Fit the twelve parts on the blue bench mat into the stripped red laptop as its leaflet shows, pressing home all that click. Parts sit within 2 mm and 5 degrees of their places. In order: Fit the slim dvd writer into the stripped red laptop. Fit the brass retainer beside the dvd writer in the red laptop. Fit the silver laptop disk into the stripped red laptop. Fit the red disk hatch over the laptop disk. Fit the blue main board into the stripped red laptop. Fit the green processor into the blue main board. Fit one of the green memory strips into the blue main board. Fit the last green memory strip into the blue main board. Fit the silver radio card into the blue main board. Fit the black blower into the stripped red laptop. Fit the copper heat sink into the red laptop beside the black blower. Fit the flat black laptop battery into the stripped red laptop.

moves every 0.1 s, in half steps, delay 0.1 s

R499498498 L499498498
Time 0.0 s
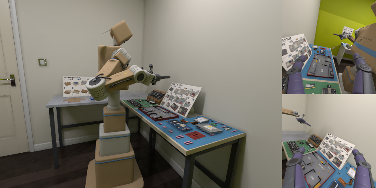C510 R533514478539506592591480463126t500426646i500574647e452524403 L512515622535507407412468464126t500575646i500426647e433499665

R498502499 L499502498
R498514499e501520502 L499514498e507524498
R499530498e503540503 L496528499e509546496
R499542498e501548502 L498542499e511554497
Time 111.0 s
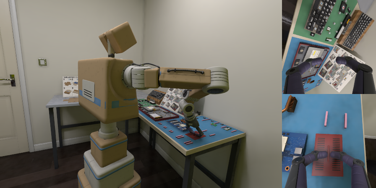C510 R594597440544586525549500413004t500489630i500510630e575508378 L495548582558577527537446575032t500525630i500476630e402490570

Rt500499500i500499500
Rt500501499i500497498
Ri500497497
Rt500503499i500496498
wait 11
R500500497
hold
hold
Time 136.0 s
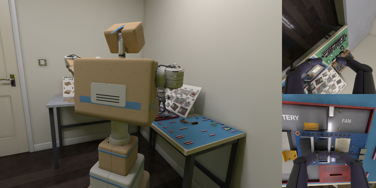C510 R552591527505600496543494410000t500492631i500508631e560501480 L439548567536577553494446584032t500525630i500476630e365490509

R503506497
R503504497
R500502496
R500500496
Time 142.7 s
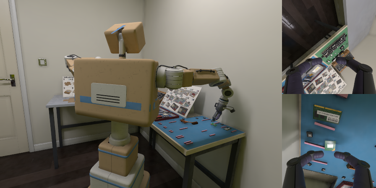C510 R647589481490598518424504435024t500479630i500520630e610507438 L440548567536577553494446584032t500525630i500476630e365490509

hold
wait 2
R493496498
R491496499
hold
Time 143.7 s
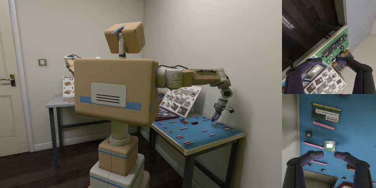C510 R646590482492598519424506436024t500479630i500520630e611507436 L440548567536577553494446584032t500525630i500476630e365490509

R492530501501504491500
R494526500
R497518499501502497500
R499510498
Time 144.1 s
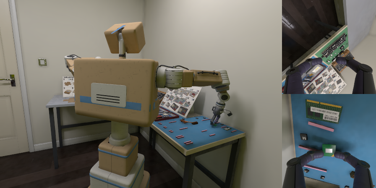C510 R646597482497598519422509438024t500479630i500520630e612509432 L440548567536577553494446584032t500525630i500476630e365490509

R499506498
R499506498
Rt500500501i500501502
Ri500501503
hold
Ri500501504
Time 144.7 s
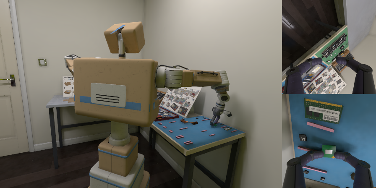C510 R646597482497598519422510438023t500479630i500519629e612510433 L439548567536577553494446584032t500525630i500476630e365490509

hold
R499504496i500502504
R499496496t500500501i500502504
R499486498i500503504
R499474496
R498464494i500501501
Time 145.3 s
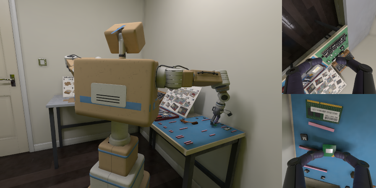C510 R646596482497598519422509438025t500479630i500521633e612510432 L440548567536577553494446584032t500525630i500476630e365490509

R496464495i500499498
R495476498
R497486499
hold
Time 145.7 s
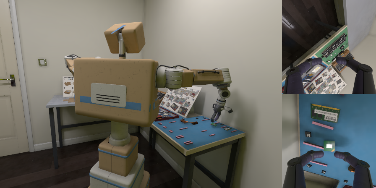C510 R646590482497598519422510438024t500479631i500520631e613506430 L440548567536577553494446584032t500525630i500476630e365490509

hold
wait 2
R497494497498500501500
R497490499498498501500
R499490498498498501500
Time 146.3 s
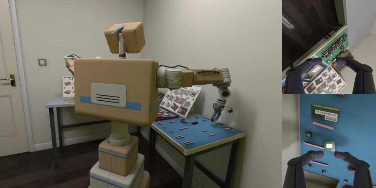C510 R646590481497598518422509438024t500479631i500520631e612506431 L440548567536577553494446584032t500525630i500476630e365490509

R501492497497498503500
hold
R497500499500498500500
hold
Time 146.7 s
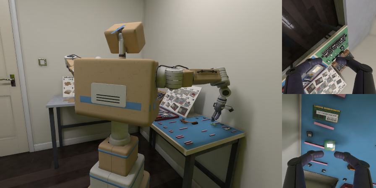C510 R646589482495598516423506436024t500479631i500520631e611506435 L440548567536577553494446584032t500525630i500476630e365490509

R495500498
hold
R497500497
hold
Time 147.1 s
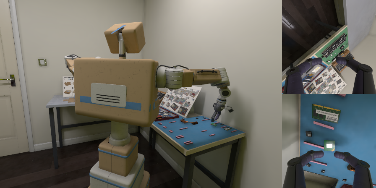C510 R646590482495598517423507436024t500479631i500520631e611506434 L440548567536577553494446584032t500525630i500476630e365490509

R497498499
hold
hold
hold
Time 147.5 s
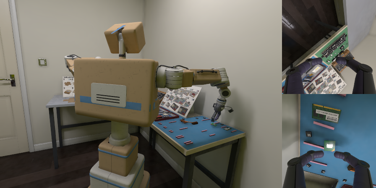C510 R646590482495598517423507436024t500479631i500520631e611506434 L440548567536577553494446584032t500525630i500476630e365490509

R497504497
R497512497500502500500
R497522497
R497528497
R499524496501502497500
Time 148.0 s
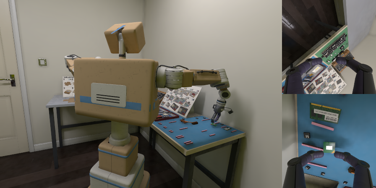C510 R646593482495598517423507437024t500479631i500520631e611508435 L440548567536577553494446584032t500525630i500476630e365490509

R499514498
R497508499
R498504501500500500500t500500499
hold
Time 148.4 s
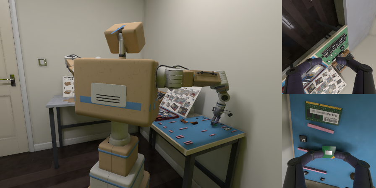C510 R646597481496598517422508437024t500479630i500520630e611510434 L440548567536577553494446584032t500525630i500476630e365490509

hold
R497502499
Rt500500501
hold
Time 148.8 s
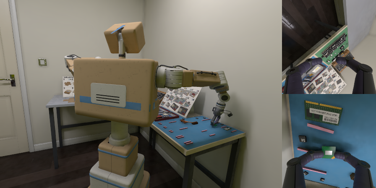C510 R646598481496598517422507437024t500479629i500520629e611511435 L439548567536577553494446584032t500525630i500476630e365490509

Rt500505501i500496502
R497500499
Ri500496501
R497500499t500503500i500496501
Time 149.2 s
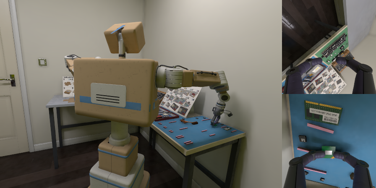C510 R646597481496598517422507437017t500483630i500517630e611511435 L439548567536577553494446584032t500525630i500476630e365490509

R497498499t500498500i500496501
Ri500496501
Ri500496500
Ri500496500
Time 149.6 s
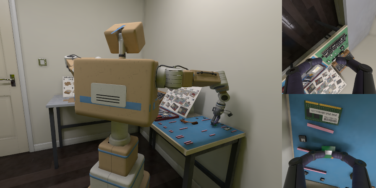C510 R646597481496599517422507437014t500482630i500513630e611510435 L440548567536577553494446584032t500525630i500476630e365490509

Ri500498500
Rt500503499i500496498
Rt500507497i500492496
Rt500509496i500489494
hold
Ri500488494
R497498499
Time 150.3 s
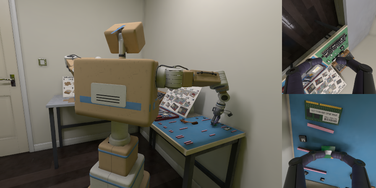C510 R646597482496598517422507437012t500483630i500512630e611510435 L440548567536577553494446584032t500525630i500476630e365490509

R497496499
R497486499
R494474500
R481454494500498500500
R464442490499494498500
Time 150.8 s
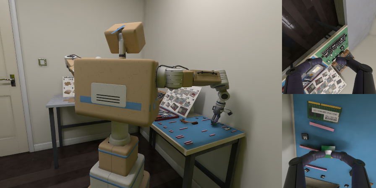C510 R645594482496598517423507437012t500483630i500512630e611509434 L440548567536577553494446584032t500525630i500476630e365490509

R433452493497492497500
R404470502495488498500
R387486513495486498500
R377496520497486497500
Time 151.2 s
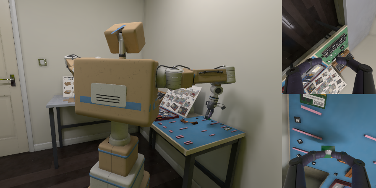C510 R630585482497599515428508432012t500483630i500512630e614504424 L440548567536577553494446584032t500525630i500476630e365490509

R376498523495486498500
R372496524495484498500e489488545
R371496527495484498500e481482563
R368496530495482498500e470476580
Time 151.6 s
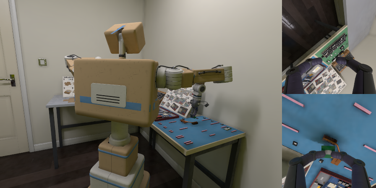C510 R604585487500599512436509424012t500483630i500512630e613503428 L440548567536577553494446584032t500525630i500476630e365490509

R371498532495482498500e461482589
R381500530495484498500e453488590
R382500532495484498500e443486592
R380498534496484500500e425478595
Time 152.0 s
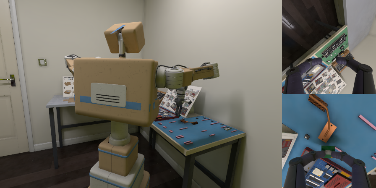C510 R577585494502600508446507416012t500483630i500512630e605499446 L439548567536577553494446584032t500525630i500476630e365490509

R382496538495484498500
R384492539495484498500
R379492537496484500500
R378490533496486500500e390482565
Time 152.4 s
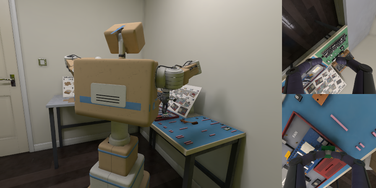C510 R551585503503600504457505410012t500483630i500512630e587495465 L439548567536577553494446584032t500525630i500476630e365490509

R387492530497490499500e389482552
R395496527497490499500e394496542
R413500520498492501500
R434500512500494500500
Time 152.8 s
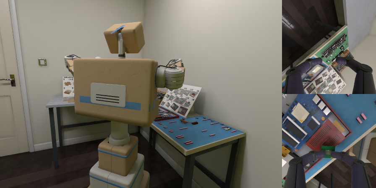C510 R527584510504600501464502407012t500483630i500512630e564493477 L439548567536577553493446584032t500525630i500476630e365490509

R457498505500496500500
R475498503
hold
hold
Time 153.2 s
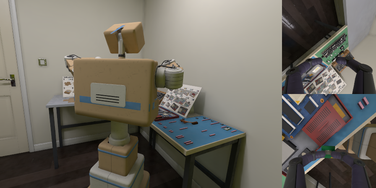C510 R518584512504600500466502406012t500483630i500512630e553494480 L439548567536577553494446584032t500525630i500476630e365490509

R501498497
hold
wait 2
R505498496
R507498497
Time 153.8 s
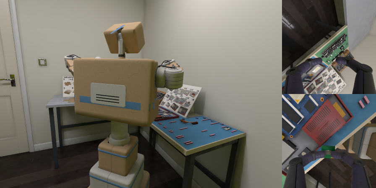C510 R518584512504600500466502406012t500483630i500512630e553494480 L439548567536577553494446584032t500525630i500476630e365490509

hold
hold
hold
B501501499
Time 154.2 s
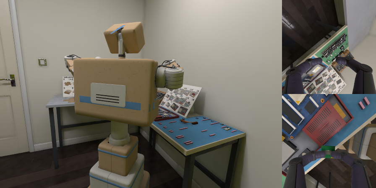C510 R519585512504600500466502406012t500483630i500512630e554494480 L439548567536577553494446584032t500525630i500476630e365490509

B503503492
B507508482
B512513471
B516517459
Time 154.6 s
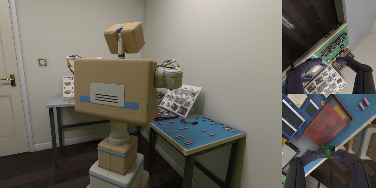C510 R521584513504600501463502407012t500483630i500512630e554494480 L443548571538577552497446584032t500525630i500476630e366490514

B521521449
B524525442
R501498497 B527528435
B531530427
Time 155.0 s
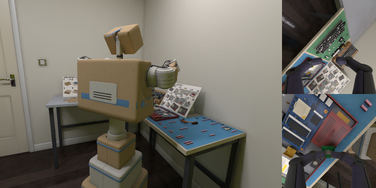C510 R528585517504600500449502414012t500483630i500512630e556494479 L461548587546577545510446583032t500525630i500476630e375490540

B532532423
B532532423
B534533421
B533532423
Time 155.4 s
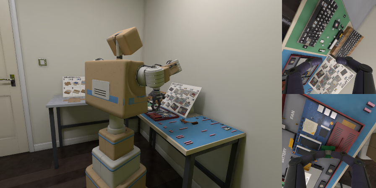C510 R540585520504600499430502429012t500483630i500512630e558494477 L491548604555577533529446579032t500525630i500476630e396490577

R500498497500498500500 B530530427
B528528432
B526527437
B523524445
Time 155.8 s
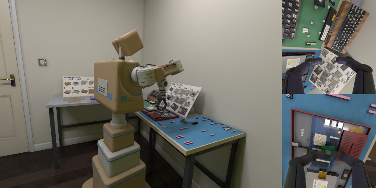C510 R551585520504600498417502444012t500483630i500512630e560494474 L521548612560577520545446571032t500525630i500476630e424490608

B519520454
B514515466
B510510476
B505505488
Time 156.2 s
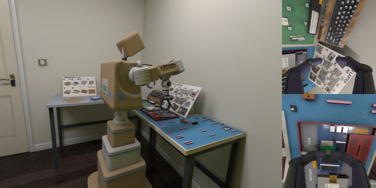C510 R558585520503600497411502455012t500483630i500512630e561494472 L540548615562577513554446564032t500525630i500476630e445490624

hold
hold
hold
hold
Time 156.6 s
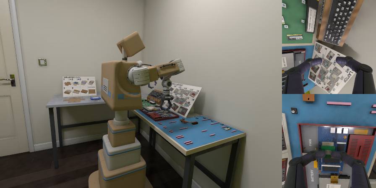C510 R559584519503600497410502456012t500483630i500512630e561494472 L542548615563577512555446564032t500525630i500476630e448490626

R503500503500498500500
R503500508
R499504506
R496508500
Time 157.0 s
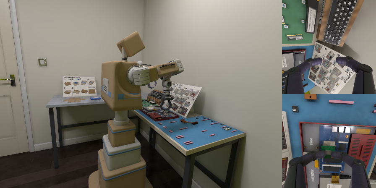C510 R559585521503600497410502456012t500483630i500512630e560494473 L542548615563577512555446564032t500525630i500476630e448490626

R497510497
R499508497
R501504498
R499502497
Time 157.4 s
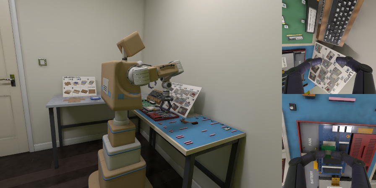C510 R559587521503600497410502456012t500483630i500512630e560496474 L542548615563577512555446564032t500525630i500476630e448490626

R499502497
hold
hold
R497498497
hold
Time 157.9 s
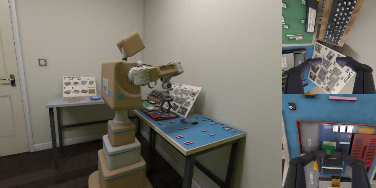C510 R559588521503600497410502456012t500483630i500512630e560497474 L542548615563577512555446564032t500525630i500476630e448490626

hold
hold
R499500497
R498504495498500499500
R498508495
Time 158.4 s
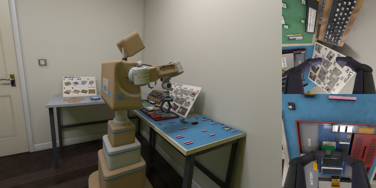C510 R559589521503600497410502456012t500483630i500512630e560497474 L542548615563577512555446564032t500525630i500476630e448490626

R498510495498502499500
R496508494498502499500
R496506494498500499500
R498506495
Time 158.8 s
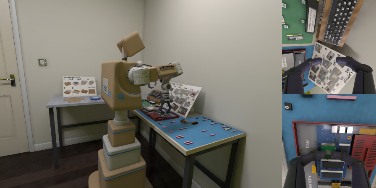C510 R559591520504600495410502456012t500483630i500512630e559498475 L542548615563577512555446564032t500525630i500476630e448490626

R499506497
R499504497
R499502497
R499502497
